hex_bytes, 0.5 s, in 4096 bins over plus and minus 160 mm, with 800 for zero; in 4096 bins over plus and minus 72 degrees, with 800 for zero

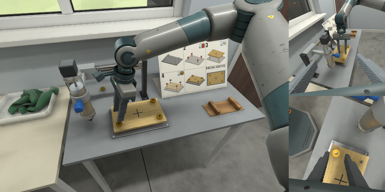R -102 446 360, -20 98 -8, -43 -2 90, 42. L -384 182 181, 71 44 55, 62 0 -79, 110. Base. Head -14 44. Camera 573, 0 70 72, 100 0 0

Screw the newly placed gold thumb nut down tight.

7F47E89E88306F6741AB1800800800800800800240800800800800800
